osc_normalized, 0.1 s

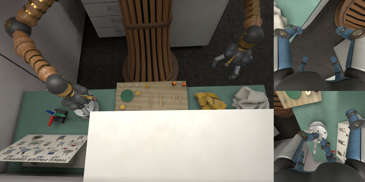R 607 -332 227, 1 0 -100, 58 -82 0, 8, tips 0 -15 178, 116 0 177, 0 13 178, -115 0 177. L 340 499 109, 0 0 -100, -1 -100 0, 150, tips 0 85 179, 85 0 179, 0 -84 179, -84 0 179. Base. Camera 861 50 1125, -33 -10 -94, -1 99 -10

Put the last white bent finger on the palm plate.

[0.068, -0.085, -0.044, -0.003, 0.001, -0.192, 1.00, 0.000, 0.000, 0.000, 0.000, 0.000, 0.000, 0.000, 0.000, 0.000, 0.000, 0.000, 0.000, -0.001, -0.003, 0.002, 0.000, 0.000, 0.000, -0.54, 0.000, 0.000, 0.000, 0.000, 0.000, 0.000, 0.000, 0.000, 0.000, 0.000, 0.000, 0.000, 0.000, 0.000, 0.000]
